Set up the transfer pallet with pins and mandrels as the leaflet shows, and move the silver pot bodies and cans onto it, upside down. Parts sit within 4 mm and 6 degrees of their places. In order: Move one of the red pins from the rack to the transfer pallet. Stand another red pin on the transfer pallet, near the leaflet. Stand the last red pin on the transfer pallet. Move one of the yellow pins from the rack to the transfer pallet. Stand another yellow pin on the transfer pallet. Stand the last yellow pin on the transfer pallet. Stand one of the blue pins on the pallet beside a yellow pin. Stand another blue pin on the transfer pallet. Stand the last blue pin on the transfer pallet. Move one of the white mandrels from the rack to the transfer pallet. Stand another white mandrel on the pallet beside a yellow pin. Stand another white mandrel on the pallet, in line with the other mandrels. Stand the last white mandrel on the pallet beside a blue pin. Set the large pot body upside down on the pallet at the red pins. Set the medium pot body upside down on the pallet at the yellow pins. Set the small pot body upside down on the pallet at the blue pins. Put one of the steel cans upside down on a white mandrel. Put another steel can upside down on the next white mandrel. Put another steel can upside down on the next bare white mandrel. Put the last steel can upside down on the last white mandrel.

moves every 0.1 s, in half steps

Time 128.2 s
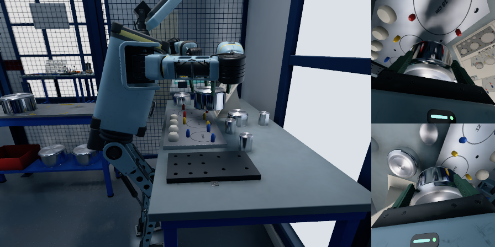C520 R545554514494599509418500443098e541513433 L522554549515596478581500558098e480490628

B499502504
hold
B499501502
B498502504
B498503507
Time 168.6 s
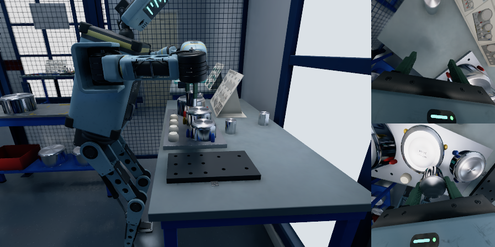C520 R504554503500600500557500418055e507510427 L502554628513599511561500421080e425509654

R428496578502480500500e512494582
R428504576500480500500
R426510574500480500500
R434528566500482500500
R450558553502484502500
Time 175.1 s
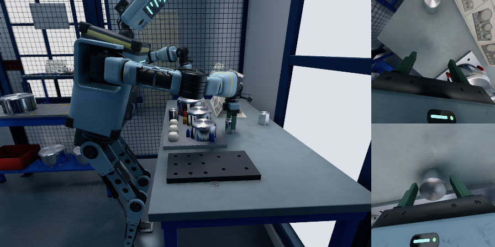C520 R557591492500600500505500400080e506527435 L502554628514599511561500421080e425509654

hold
R500500500500500500469
hold
hold
hold
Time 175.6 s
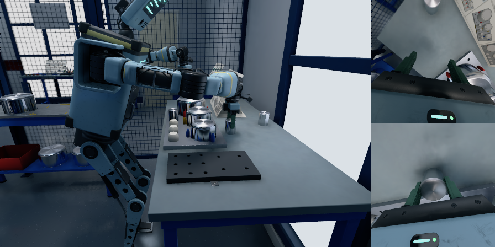C520 R557591492500600500505500400055e506527435 L502554628514599511561500421080e425509654

hold
hold
R500480500500500500492
R498446500e506466492
R496414502
R488398502
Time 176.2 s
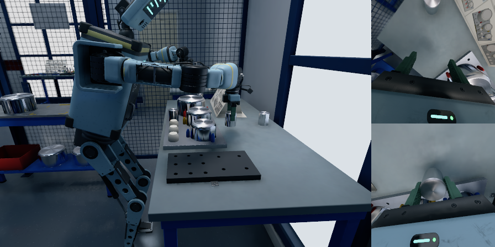C520 R556578493500600500505500400054e507521433 L502554628514599511561500421080e425509654

R474396503500492500500
R454404507500480500500
R430424512500472502500e497460474
R410448515498468502500
R397470517498468502500
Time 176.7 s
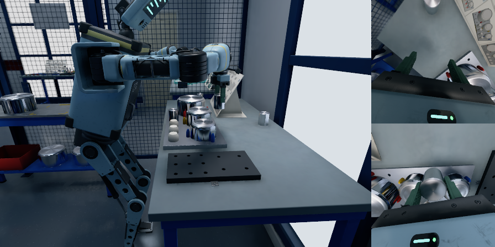C520 R539557495501600500527500404054e506510426 L502554628513599510561500421080e425509654

R391486519500470502500
R389494519500470502500
R389498519500468502500e498498494
R389498519500468502500e500494500
R389500521500470502500e502496510
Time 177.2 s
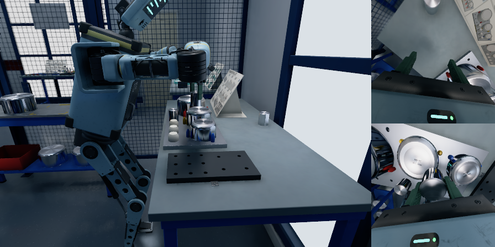C520 R509555500501600500553500415054e506509423 L502554628513599510561500421080e425509654

R389502521500470502500
R389506521500468502500
R399528517500470502500
R418556514500474500500
R446576510500482500500
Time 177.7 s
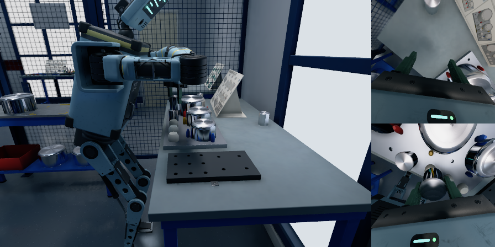C520 R484564504501600500573499432054e507513430 L502554628513599511561500421080e425509654

R476576505
R494558500
R500528500
hold
R500500500
hold
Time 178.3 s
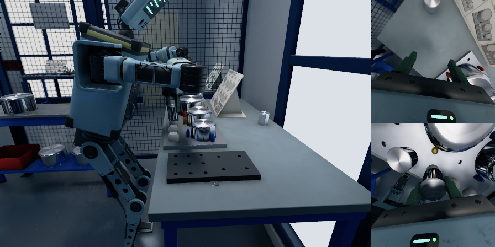C520 R482574505500600500574500433054e507521431 L502554628514599511561500421080e425509654

hold
R500500500
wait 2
R500516500
R500532500
R500542500
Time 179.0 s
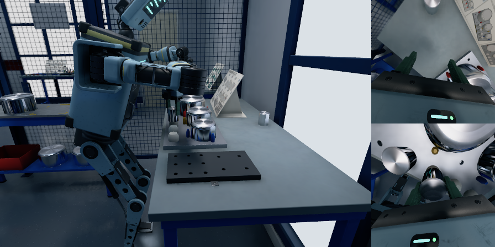C520 R482578505500600500574500433054e506523431 L502554628513599511561500421080e425509654

R500544500e498518500
R500538500
R500528500
R500516500
hold
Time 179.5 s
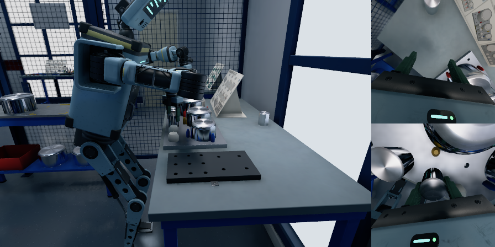C520 R482586505500600500574500433054e506527431 L502554628514599511561500421080e425509654

hold
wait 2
R500504498500500500525 L508506508500498500500
R498498498 L515512518498496502500
R498470500 L519516521
R502434498 L519516521498498502500
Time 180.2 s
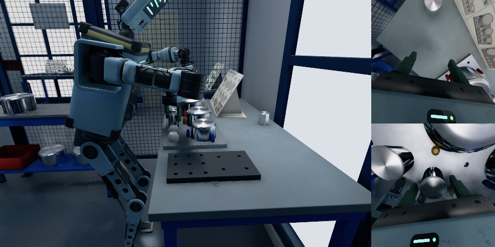C520 R482583505500600500574500433079e506526431 L505556631512599510562500422080e427509654

R510414484500508500500 L519516523498496502500
R519412467500518498500 L521516525498496502500
R534428443500528496500 L523518527498496504500
R544450421500534496500 L525520529498496504500
R549472409500536496500 L527518527498496502500
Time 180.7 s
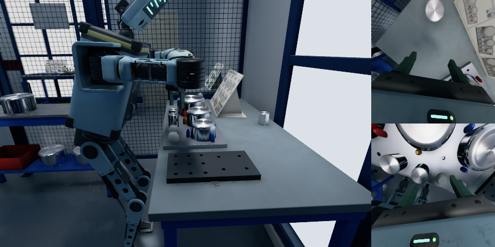C520 R489563493503600500560499420079e504514417 L511561638509599508565500424080e432507653

R547486405500536496500e455484395 L525518527498494502500
R545492403500536494500 L525518529498494504500
R541492401500536494500 L525520529496496504500
R539492399500536496500 L525520527496496502500e526488495
R537494399500536496500 L525520527498496502500
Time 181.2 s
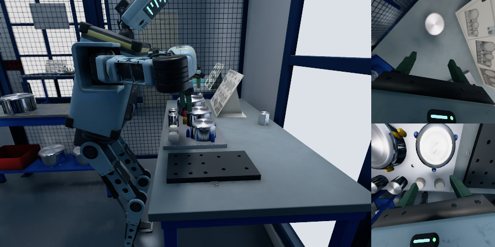C520 R501561467507600499530497404079e489512390 L518566646506600505568500427080e439505652

R533494397500536496500 L525518527498496502500
R529492397500536496500 L523520529498496504500
R525492397500536494500 L525518529498494502500
R521492395500536494500 L525518527498494502500
R517492392500536494500 L523518527498496502500
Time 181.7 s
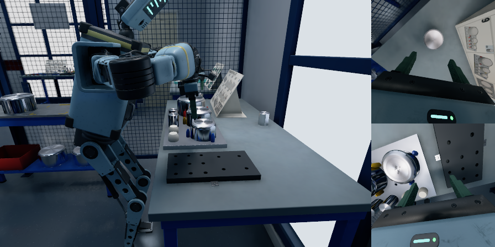C520 R508559439511599497496498400079e466512372 L524571653503600503572500430080e447504649

R513492392500536496500 L521516525498496502500
R509494394500536496500 L519516521498496502500
R505492394500536496500 L517514519498498502500
R501492394500536494500 L515512518498498502500
R497492396500536494500 L516510516
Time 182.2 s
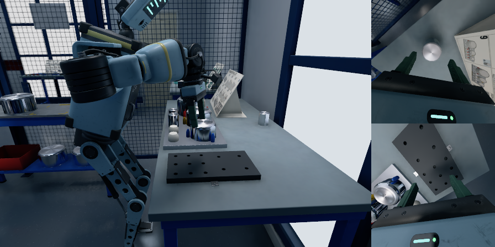C520 R511557410514599494463499407079e445511364 L529575659501600500574500432080e455505646

R495494410498530496500 L510508510500498502500
R494494428498524498500 L504504506
R497496458500514498500
hold
R500500498
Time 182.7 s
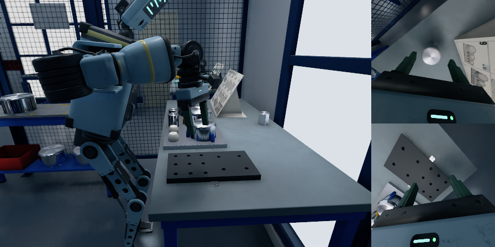C520 R510555394515599491446500416079e435510362 L531576661500600500574500433080e458505645

hold
hold
L492524496
L484550494
L486560496
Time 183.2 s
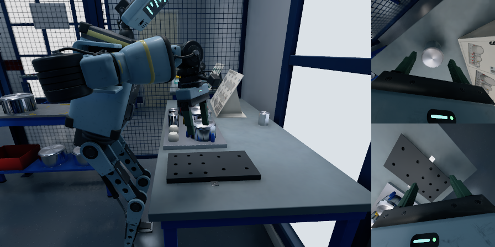C520 R510555394515598491446500416079e435510362 L529583660500600500574500433080e457507645

L496552500e506510496
L500532500
L502512500
hold
hold
hold
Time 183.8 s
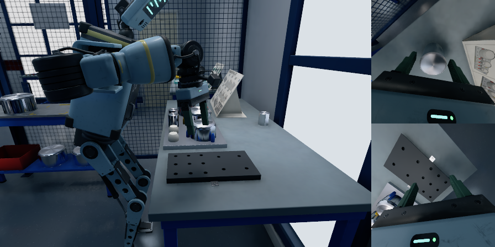C520 R510555394515598491446500416079e435510362 L529589660500600500574500433080e458509645

L500500500500500500469
hold
hold
hold
hold
hold
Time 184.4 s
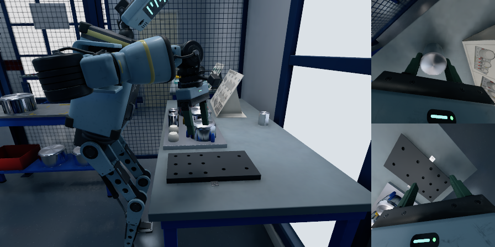C520 R510555394515598491446500416079e435510362 L529589660500600500574500433055e458509645

L500482500500500500493
L500448500
L500416496
L496400492
L493398478500506500500
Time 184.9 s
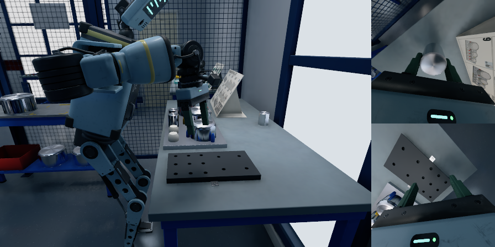C520 R510555394515598491446500416079e435510362 L528574659500600500574500433055e454504646

L489406460500516500500
L486422438500524500500
L480442417500526502500e482480505
L477462405500526502500e484484506
L475480397498526502500e488490504
